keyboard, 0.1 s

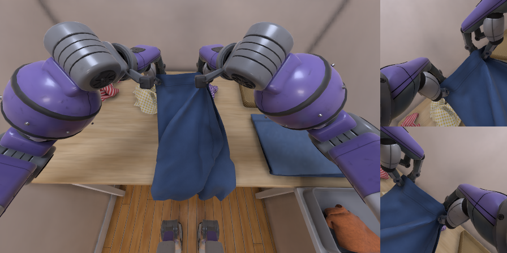R 41 265 344, -9 95 31, -24 -32 92, 1, tips 16 39 123, 23 55 125, 6 55 124, -10 43 56. L -93 266 342, 9 95 30, -26 32 -91, 0, tips 16 -40 123, 23 -54 125, 6 -53 124, -10 -43 56. Base. Head 0 57. Camera 1315, 0 84 54, 100 0 0

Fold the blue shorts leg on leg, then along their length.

R> r16 w2 i2 x1 L> r16 w2 i2
